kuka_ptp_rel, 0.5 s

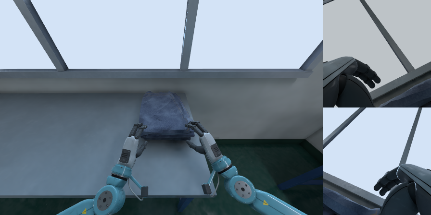R joints 11 49 -43 129 -81 -30 123, 468 -116 104, 75 52 -41, 45 5 89, 62, tips 15 8 124, 21 85 125, 4 86 125. L joints 17 36 -58 129 -75 -51 99, 462 72 104, 85 -34 -40, -44 -5 -89, 61, tips 15 -9 124, 21 -85 125, 4 -85 125. Torso joints 226. Base. Head 0 40. Camera 188 0 489, 77 0 -64, 0 -100 0

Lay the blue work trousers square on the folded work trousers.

R: PTP_REL {A1 18.12, A2 5.82, A3 -5.49, A4 7.87, A5 43.57, A6 -7.99, A7 -30.04}
R: GRIP(53.1)
R: SET_thumb({thumb_x 0.1, thumb_y 2.8, thumb_z 0.0})
R: SET_index({index_x 0.0, index_y -2.2, index_z 0.0})
R: SET_middle({middle_x 0.0, middle_y -2.9, middle_z 0.0})
L: PTP_REL {A1 11.65, A2 2.54, A3 2.35, A4 7.76, A5 28.83, A6 -2.16, A7 -19.27}
L: GRIP(45.8)
L: SET_thumb({thumb_x 0.2, thumb_y -4.6, thumb_z 0.0})
L: SET_index({index_x 0.0, index_y 5.1, index_z 0.0})
L: SET_middle({middle_x 0.0, middle_y 4.8, middle_z 0.1})
